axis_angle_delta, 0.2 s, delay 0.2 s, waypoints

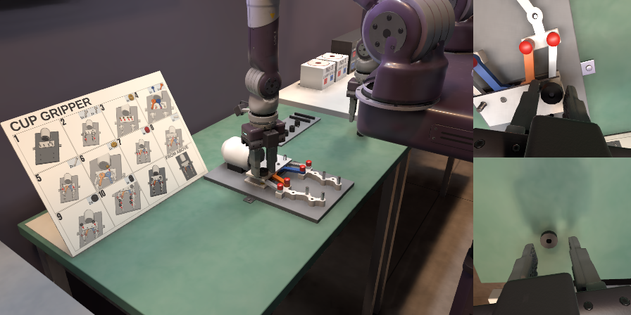R 303 -324 60, 0 0 -100, 99 16 0, 43. L 372 116 62, -1 0 -100, 44 90 0, 34. Base. Camera -127 858 571, 54 -69 -47, -79 -61 -2

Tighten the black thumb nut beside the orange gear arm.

right position: 0.0 0.0 0.0
left position: -0.1 0.0 0.0; rotation: 0.08 -0.05 -1.00 0.7; gripper: 0.0
base: 0.0 0.0 0.0
